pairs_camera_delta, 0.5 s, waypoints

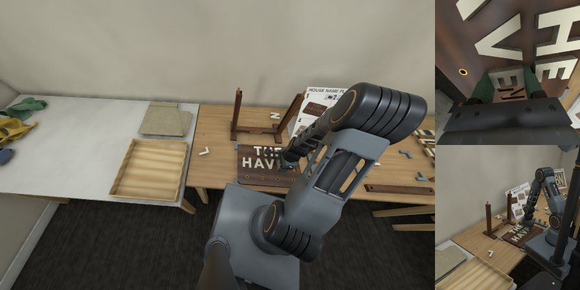R 336 102 763, 0 50 87, 8 -86 50, 55. Base. Head 17 60. Camera 1497, 0 -50 -87

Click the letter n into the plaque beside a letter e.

position x=+0 y=-2 z=-3 rotation rx=+0.3 ry=+0.0 rz=+0.1 grip=+15 | base forward=+0 left=+0 turn_left=+0.0
